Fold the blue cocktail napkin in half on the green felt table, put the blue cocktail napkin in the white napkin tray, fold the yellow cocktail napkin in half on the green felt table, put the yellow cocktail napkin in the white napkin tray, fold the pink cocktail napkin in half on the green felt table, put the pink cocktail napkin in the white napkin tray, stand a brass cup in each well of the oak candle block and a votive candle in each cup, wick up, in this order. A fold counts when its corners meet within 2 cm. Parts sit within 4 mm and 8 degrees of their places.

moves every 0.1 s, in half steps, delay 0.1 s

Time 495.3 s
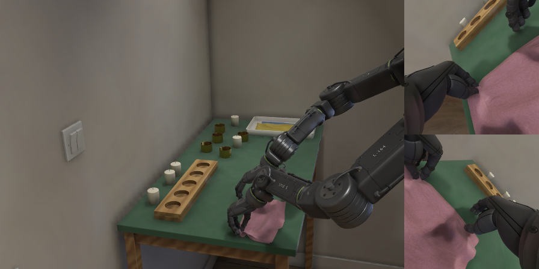C521 R531681577499600500401499516036t512530605i517579605m503579605r490579602l477579590e610613621 L518686541500600500595500468000t513467605i519456606m508456606r490462602l477460592e570624465

R504512502
R504516502500498494500
R504520502
R504518502500500494500
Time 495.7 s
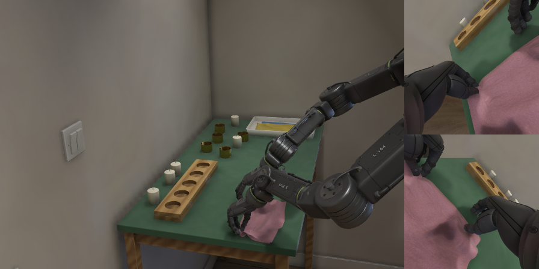C521 R532683577501600500401501515036t512530605i517579605m503579605r490579602l477579590e610613620 L518686541500600500595500468000t513467605i519456606m508456606r490462602l477460592e570624465

R504514499
R503510500500500497500
R503506500
hold
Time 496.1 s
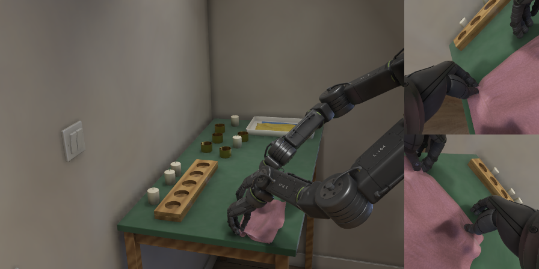C521 R532686577504600500401504515036t512530605i517579605m503579605r490579602l477579590e609614619 L518686541500600500595500468000t513467605i519456606m508456606r490462602l477460592e570624465

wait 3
R503500500
R503504500
R503506500
R501508499m500499500
hold
